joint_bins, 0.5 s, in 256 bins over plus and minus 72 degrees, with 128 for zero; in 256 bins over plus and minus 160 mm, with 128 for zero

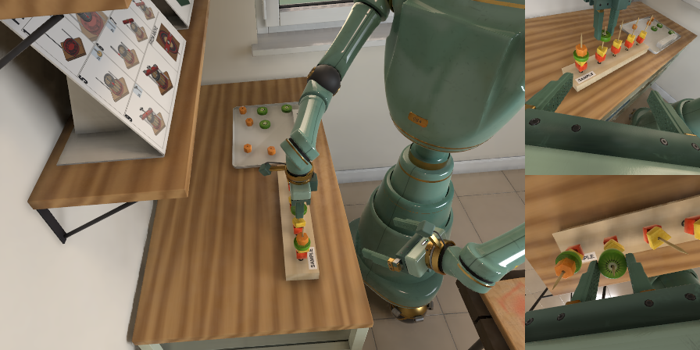R joints 53 1 -45 57 72 -117 113, 537 -68 918, 0 0 -100, -62 -79 0, 39. L joints 32 33 -28 76 128 -89 -55, 487 162 972, 5 -89 -45, -100 -5 0, 110. Torso joints 430. Camera 986 400 1719, -41 -56 -72, -77 64 -6

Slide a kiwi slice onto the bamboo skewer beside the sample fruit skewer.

128 127 127 124 125 134 124 89 128 128 128 128 128 128 128 255 128
